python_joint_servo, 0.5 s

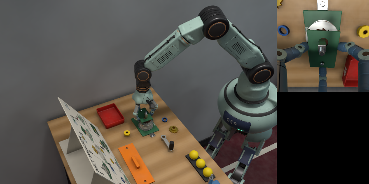R joints 41 31 97 9 46 5, 375 -339 64, 0 1 -100, 61 -79 -1, 64, tips 0 -40 147, 35 21 147, -35 20 147. Torso joints 221. Base. Camera 1207 342 1118, -58 -49 -65, -65 76 0
arm.servo_j([0.711, 0.541, 1.685, 0.165, 0.795, 0.095])
arm.gripper.move(0.064)
arm.move_thumb(0.000, -0.040, 0.147)
arm.move_index(0.035, 0.021, 0.147)
arm.move_middle(-0.035, 0.020, 0.147)
torso.move(0.221)
base.move(0.000, 0.000, 0.000)

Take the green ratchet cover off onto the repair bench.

arm.servo_j([0.717, 0.496, 1.673, 0.158, 0.851, 0.101])
arm.gripper.move(0.049)
arm.move_thumb(0.000, -0.033, 0.145)
arm.move_index(0.028, 0.015, 0.145)
arm.move_middle(-0.027, 0.015, 0.145)
